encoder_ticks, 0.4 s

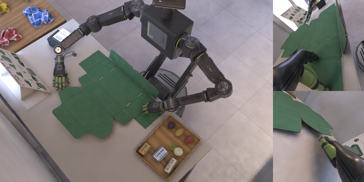R joints 62 39 -69 33 135 -53 -88, 642 -329 752, 23 23 -95, 60 73 32, 30, tips 55 104 74, 27 143 97, 4 154 102, -18 145 97, -40 123 85. L joints 88 78 -112 117 100 -33 -34, 381 257 797, 2 -3 -100, -49 87 -3, 90, tips 16 7 124, 21 -98 125, 4 -98 125, -12 -99 121, -28 -98 106. Torso joints 350. Base. Camera 1056 772 2506, -36 -35 -87, -71 70 1
2752,2489,1267,2427,3579,1442,1052,30,55,104,74,27,143,97,4,154,102,-18,145,97,-40,123,85,3049,2940,771,3381,3188,1669,1656,90,16,7,124,21,-98,125,4,-98,125,-12,-99,121,-28,-98,106,350,0,0,2048

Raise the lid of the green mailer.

2731,2440,1310,2379,3603,1432,994,30,56,104,74,27,143,97,4,153,102,-18,144,98,-40,123,85,3017,2943,763,3366,3233,1712,1586,75,13,-3,125,21,-98,125,4,-98,126,-13,-99,121,-28,-99,105,349,0,0,2048
